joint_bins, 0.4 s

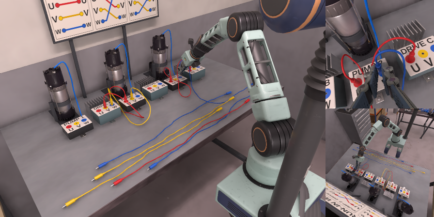R joints 27 42 2 82 33 19 -46, 736 -281 96, 67 -11 -74, -14 -99 1, 11. Torso joints 244. Base. Camera -204 596 715, 65 -51 -56, -63 -77 -4

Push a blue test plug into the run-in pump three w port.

129 129 129 128 128 127 127 0 128 128 128 128
